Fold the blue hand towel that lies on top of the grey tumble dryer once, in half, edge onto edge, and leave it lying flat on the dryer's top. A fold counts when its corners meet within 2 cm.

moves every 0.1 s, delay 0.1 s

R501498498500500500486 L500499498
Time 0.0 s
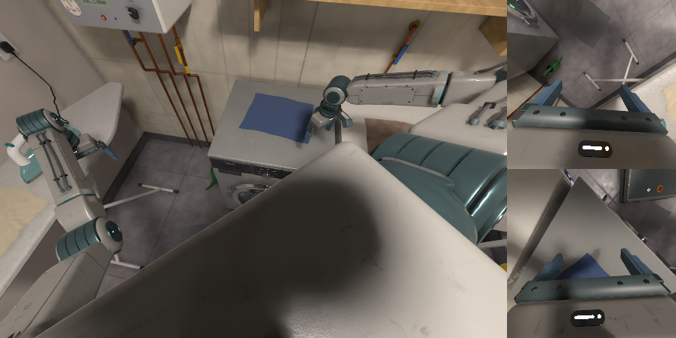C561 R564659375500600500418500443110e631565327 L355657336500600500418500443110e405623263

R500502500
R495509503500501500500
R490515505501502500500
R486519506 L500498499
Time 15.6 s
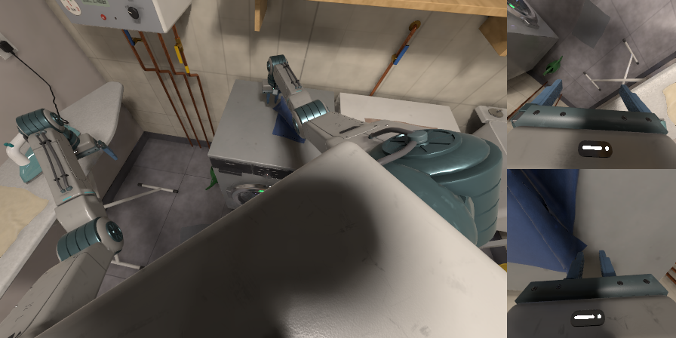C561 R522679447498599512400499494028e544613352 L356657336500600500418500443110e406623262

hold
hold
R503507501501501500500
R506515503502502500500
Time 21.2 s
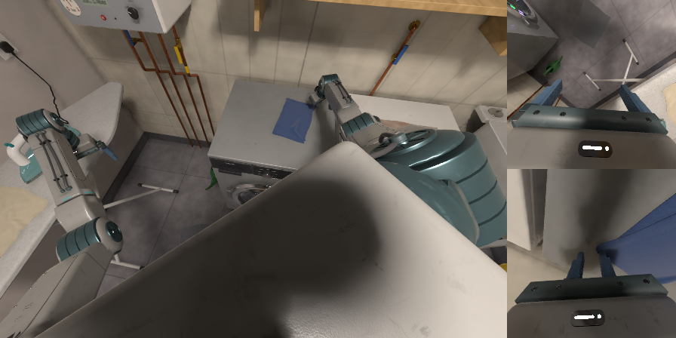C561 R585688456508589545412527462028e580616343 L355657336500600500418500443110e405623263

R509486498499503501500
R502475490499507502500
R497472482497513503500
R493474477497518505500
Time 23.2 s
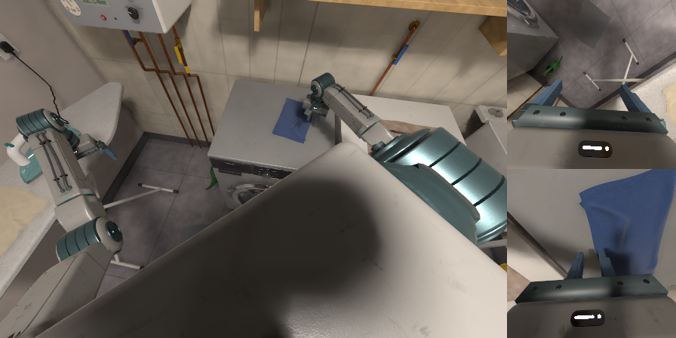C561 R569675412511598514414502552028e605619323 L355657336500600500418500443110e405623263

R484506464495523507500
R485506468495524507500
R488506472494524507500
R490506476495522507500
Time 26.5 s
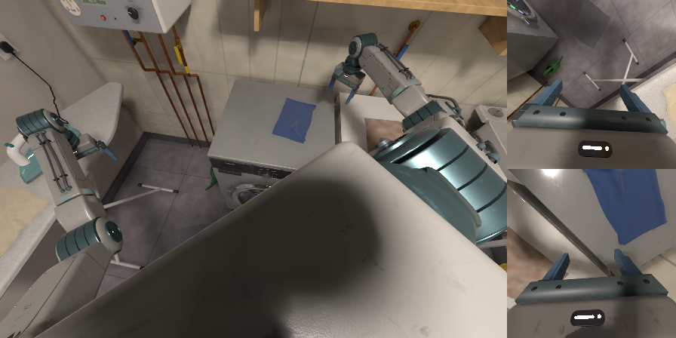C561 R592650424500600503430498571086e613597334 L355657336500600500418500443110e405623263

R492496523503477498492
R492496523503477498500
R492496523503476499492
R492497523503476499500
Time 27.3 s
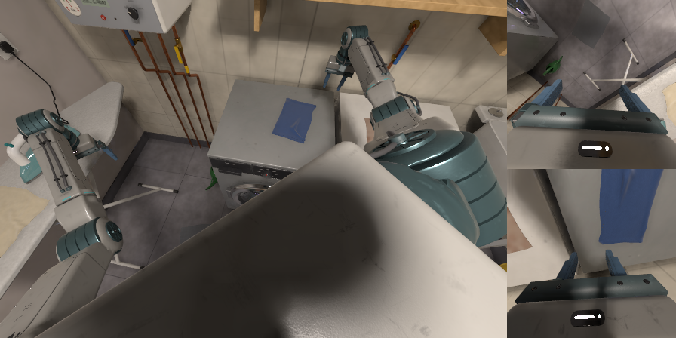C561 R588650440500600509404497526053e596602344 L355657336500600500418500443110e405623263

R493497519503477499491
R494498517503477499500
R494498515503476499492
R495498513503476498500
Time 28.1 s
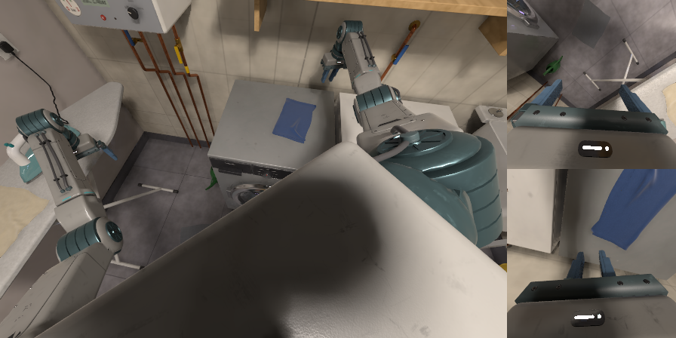C561 R584649451497599513403500477028e585600352 L355657336500600500418500443110e405623262

hold
hold
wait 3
R500502498e496503502 L500503499e499502502
R500508498e496510502 L500509499e499509502
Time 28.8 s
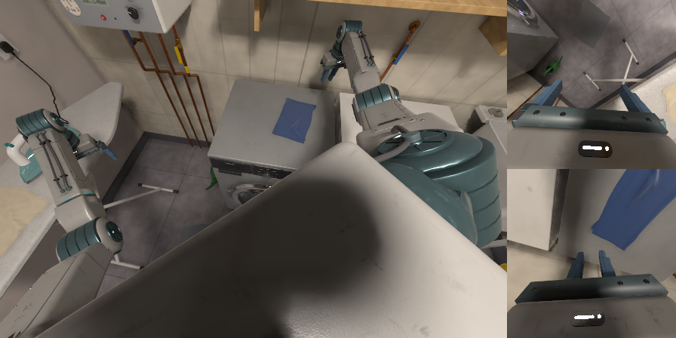C561 R584649451496599514404500474028e584599353 L355657336500600500418500443110e405623262

R500517498e496519502 L500518499e499518502
R499526498e496526502 L500526499e500525501
R499533498e495530502 L500534499e500528501
R500534498e495530502 L500535499e500529500
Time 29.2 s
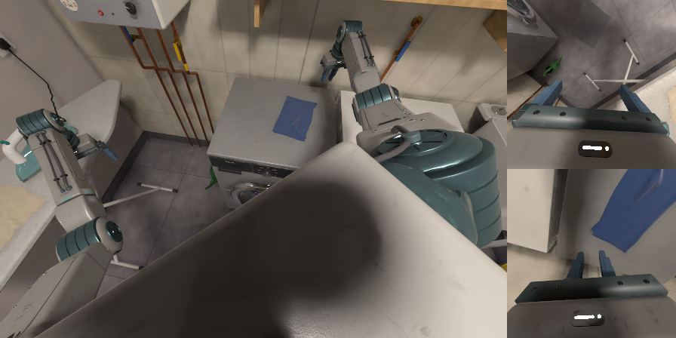C561 R584649451496599514403500474028e584599353 L355657336500600500418500443110e405623263

R500531498e496529502 L500532498e500528501
R500528498e496528502 L500529498e500527501
R500526498e496527502 L500527498e499527501
R500525498e496528502 L500527498e499527501
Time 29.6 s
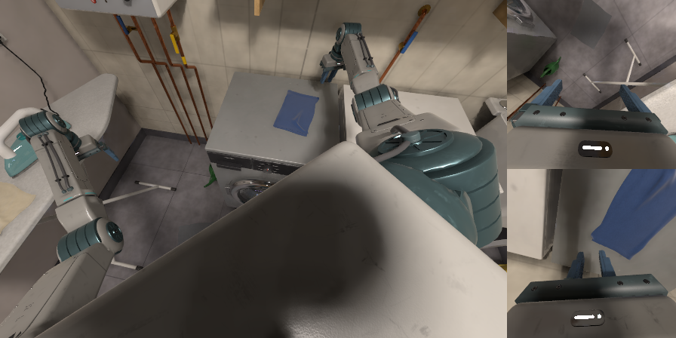C561 R584651451496599514404500474028e584600352 L355659336500600500418500443110e405623262

R500526498e497528502 L499527499e499527502
R500526498e497528502 L499527499e499527502
R500524498e497528502 L500524499e499526502
R500518498e498524502 L500518498e499523502
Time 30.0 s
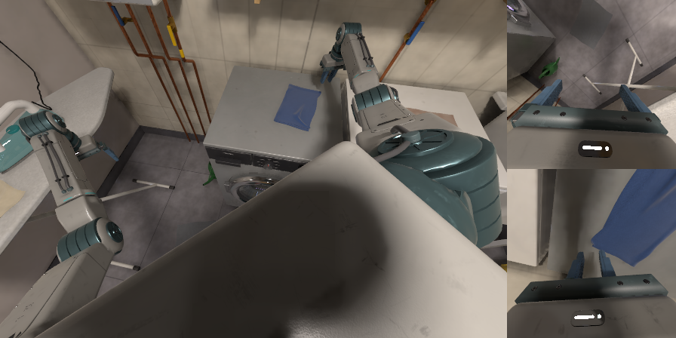C561 R584651451496599514403500474028e584601353 L355659336500600500418500443110e405624262

hold
hold
hold
hold
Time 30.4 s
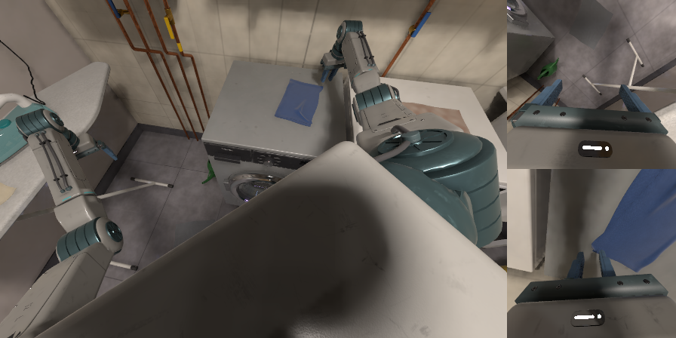C561 R584649451496599514403500474028e584599352 L355657336500600500418500443110e405623262

R501512500501500500500 L500500499
R502525501502499500500
R502531501
R501527500501500500494
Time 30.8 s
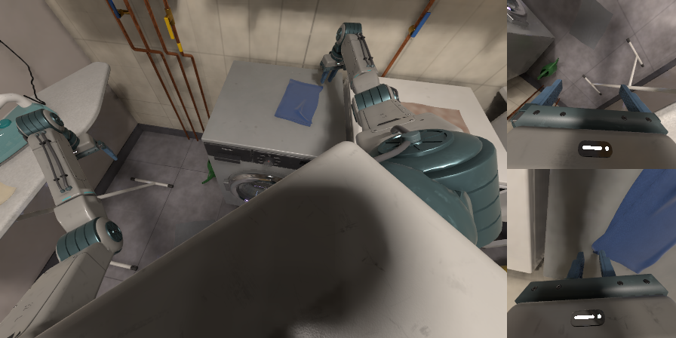C561 R584652452496599514404500474028e584600353 L355657336500600500418500443110e405623263

R500516499
R498507498500500500487
hold
R498499497500500500493
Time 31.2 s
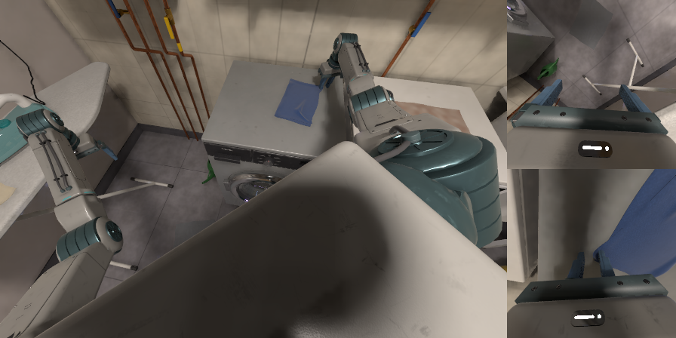C561 R584660452496599515404500473016e582601353 L355657336500600500418500443110e405623263

R498498498
R497498498501500500495
R497498498
R497498497
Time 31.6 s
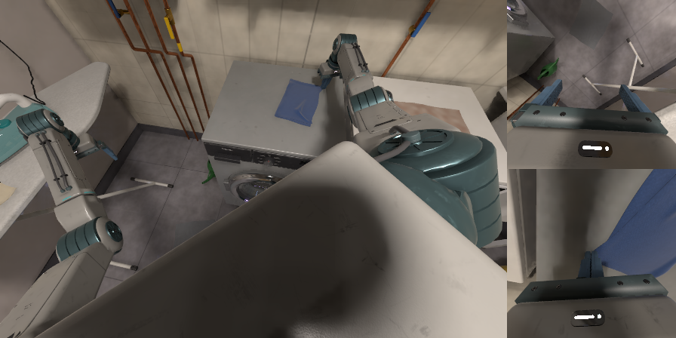C561 R584660452496599515404500473001e581601353 L355657336500600500418500443110e405623263

hold
hold
hold
R499496501
R498495505501500500500
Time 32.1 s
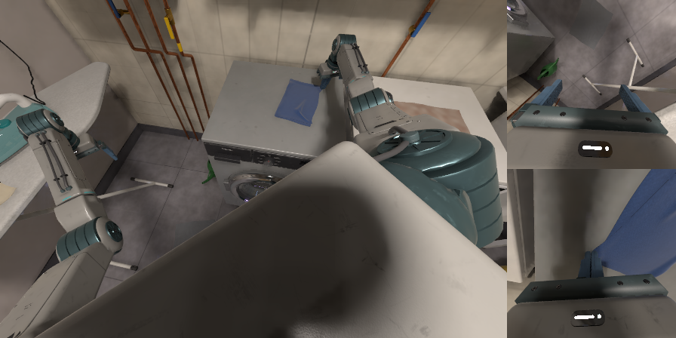C561 R583660452496599516404500473001e582602352 L355657336500600500418500443110e405623263

R496495507
R496497508502501501500
R497499505
R499499502501500500527
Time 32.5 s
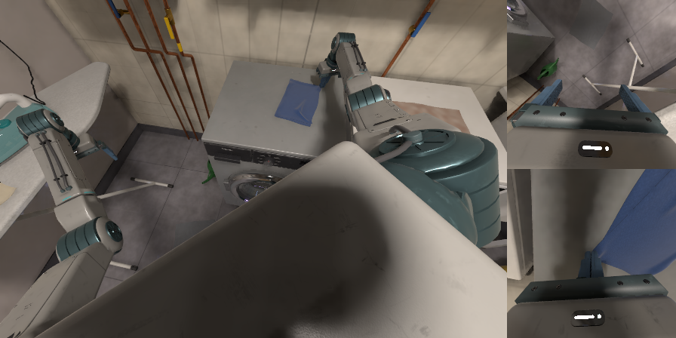C561 R582659454496599516404500473001e580601354 L355657336500600500418500443110e405623263

hold
hold
hold
R499498499
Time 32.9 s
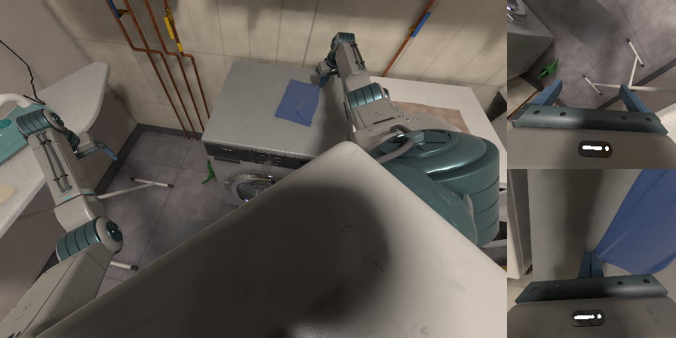C561 R582660455496598517404500473005e579600355 L355657336500600500418500443110e405623263

hold
R500498499
R504498499
R509498500
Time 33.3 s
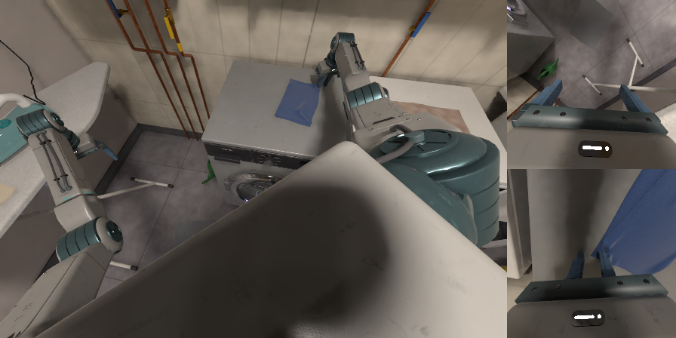C561 R582660455496598517404500473028e578600355 L355657336500600500418500443110e405623263

R514498501
R516498502
R516498502
R514494502500501500503
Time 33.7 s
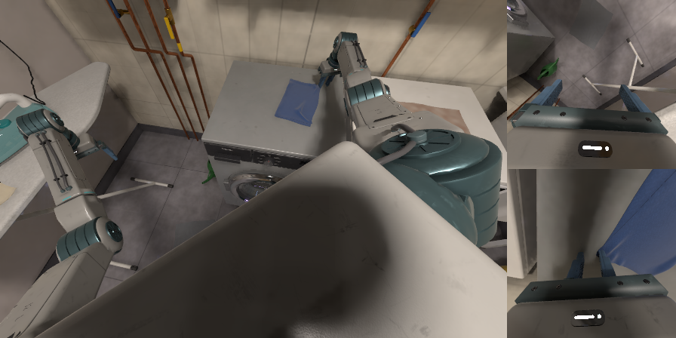C561 R586660456496598517404500473028e578597356 L355657336500600500418500443110e405623263

R511479499
R509460495500500500531
R506444489
R504438483500500500540
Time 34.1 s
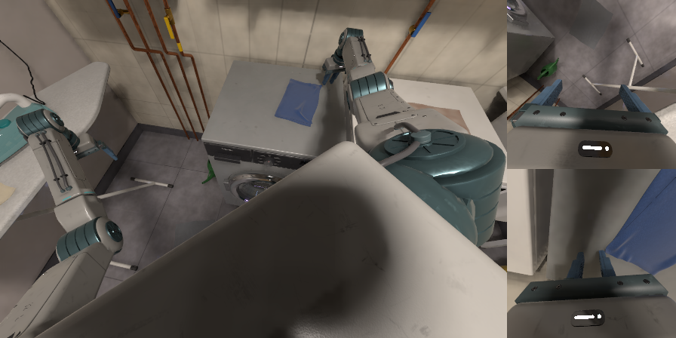C561 R589657457495598517403500474028e580594357 L355657336500600500418500443110e405623262

R502437475500500500540
R499442471500500500540
R498459475500500500520
R498476484
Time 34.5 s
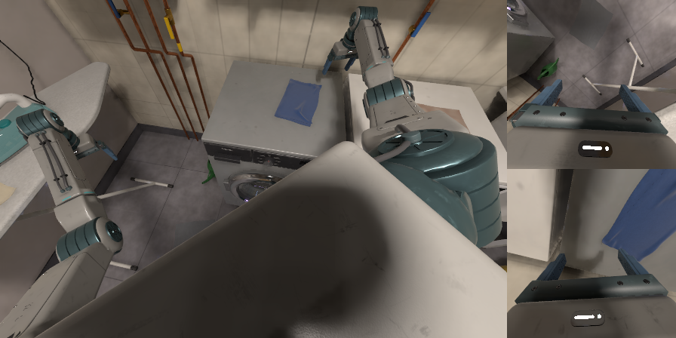C561 R591636451496598517403501474109e592595351 L355657336500600500418500443110e405623263

hold
R499496497
hold
hold
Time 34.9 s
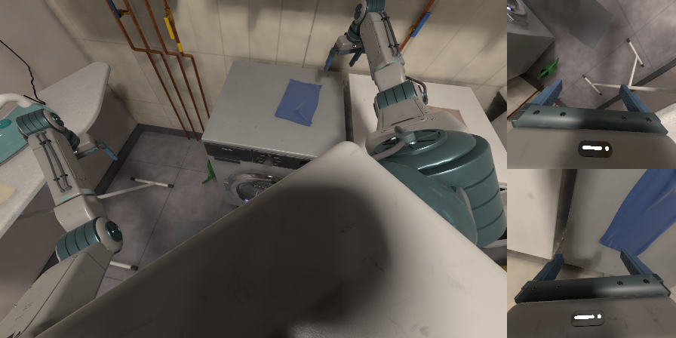C561 R590631448496598517403501474110e596594349 L355657336500600500418500443110e405623263

hold
hold
R500497498
hold
hold
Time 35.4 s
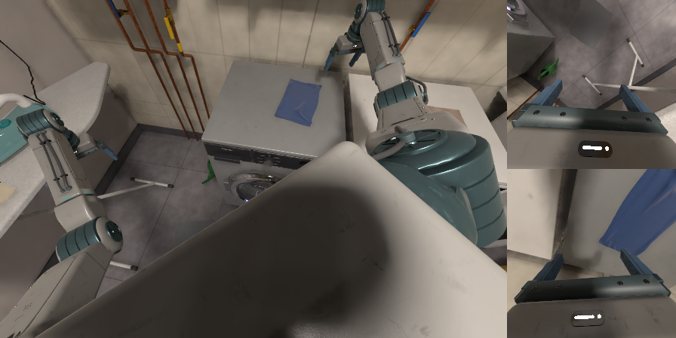C561 R590631448496598517403500474110e596594349 L355657336500600500418500443110e405623263

hold
R501498498
hold
hold
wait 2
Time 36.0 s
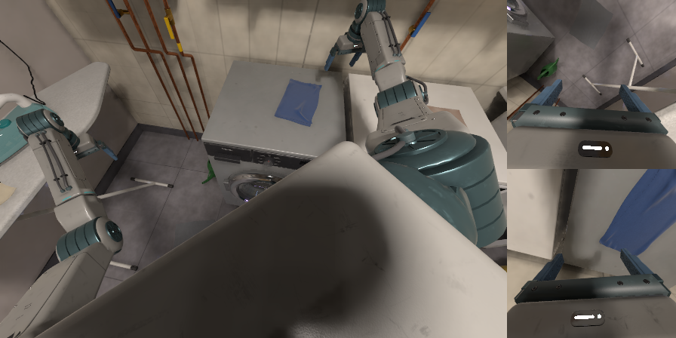C561 R591631448496598517403500474110e597594349 L355657336500600500418500443110e405623263

hold
hold
hold
hold
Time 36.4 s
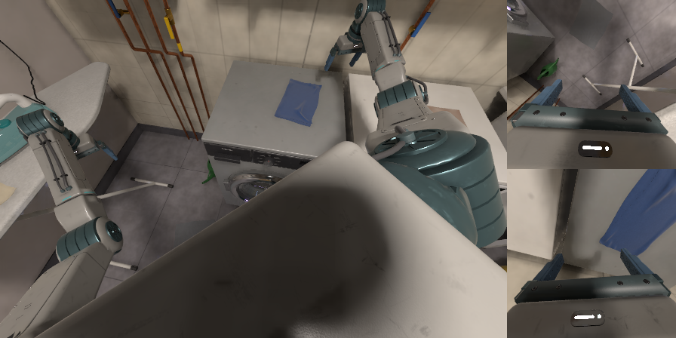C561 R591631448496598517403500474110e597594349 L355657336500600500418500443110e405623263

hold
hold
hold
hold
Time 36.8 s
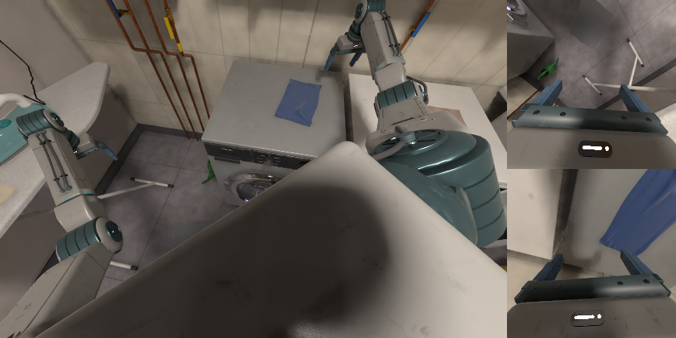C561 R591631448496598517403500474110e597594349 L355657336500600500418500443110e405623263

done
